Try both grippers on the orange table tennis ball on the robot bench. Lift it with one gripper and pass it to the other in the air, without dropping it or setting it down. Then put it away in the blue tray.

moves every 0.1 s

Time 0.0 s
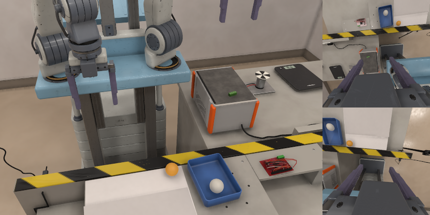C539 R462613388500600500402500480080e424528447 L555575434500600500402500480080e502526483

hold
R501500500
R502500500500499500500
R505501500500497500500
R507502500500495500500
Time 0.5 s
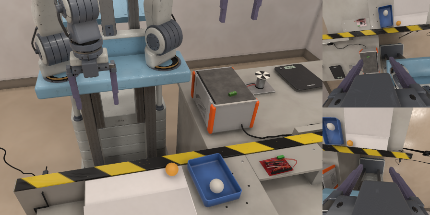C539 R463613388500600500402500479080e424528447 L555575434500600500402500480080e502526483

R510502500500493500500
R512503501500491500500
R515504501500488500500
R517505500500486500500
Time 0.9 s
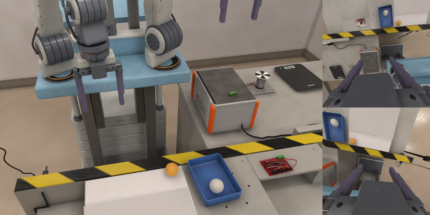C539 R467614389499600500405499468080e426529446 L555575434500600500402500480080e502526483

R520507499500485500500
R523508498500483500486
R525510499500482500500
R527511499500481500500
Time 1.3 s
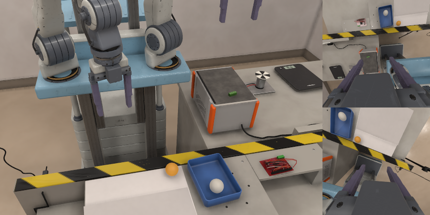C539 R474616388499600500413499451066e430530443 L555575434500600500402500480080e502526483

R528512499500479499500
R528514498500478499500
R529516498500478499500
R530518499500477500500
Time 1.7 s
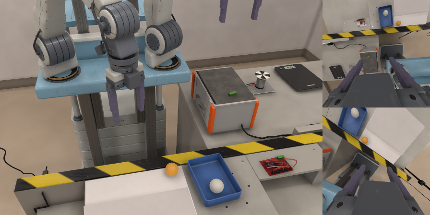C539 R483621387500600500427500432066e435533439 L555575434500600500402500480080e502526483

R531520499500477500500
R530522499500476500500
R529524498500476500500
R528525498500476500500
